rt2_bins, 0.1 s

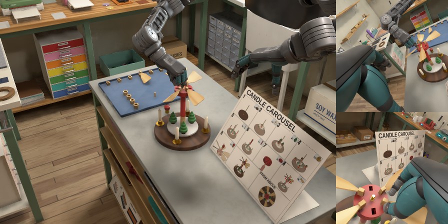R 441 -32 267, -21 -7 -98, -47 88 4, 8, tips 15 31 124, 15 63 126, 7 44 68, -10 40 64. L 400 344 461, 7 -16 -98, -40 90 -18, 96, tips 15 12 123, 21 -106 124, 4 -106 125, -13 -107 122. Base. Camera 1013 968 956, -38 -72 -58, -88 47 -1

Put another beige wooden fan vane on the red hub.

0 132 116 128 128 127 123 231 128 128 128 128 128 128 128 128 128 128 128 128 128 128 128 128 128 128 0 128 128 128 128 128 128 128 128 128 128 128 128 128 128 128
